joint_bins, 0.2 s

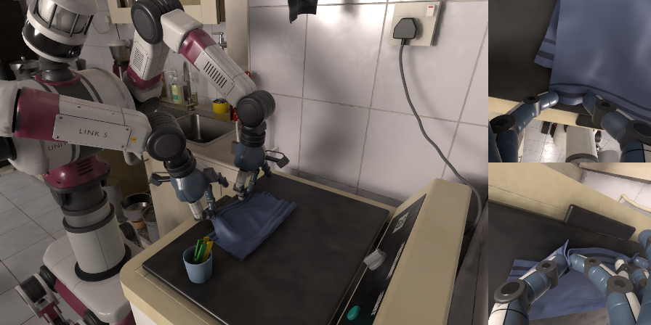R joints 133 13 58 93 -48 -46 -58, 560 60 37, 3 39 -92, -46 82 33, 0, tips 0 -11 146, 23 77 145, 0 6 147, -23 78 145. L joints 152 -13 -7 94 19 -56 90, 564 196 18, -13 -2 -99, 17 -98 0, 25, tips 0 23 145, 23 -99 132, 0 -20 146, -23 -102 129. Torso joints 156. Camera 988 -352 459, -55 70 -46, 80 60 -3

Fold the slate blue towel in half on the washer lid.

128 128 128 128 128 128 128 0 128 128 128 128 128 128 128 128 128 128 128 128 128 128 128 128 128 128 128 36 128 127 128 128 128 128 128 130 128 128 128 128 128
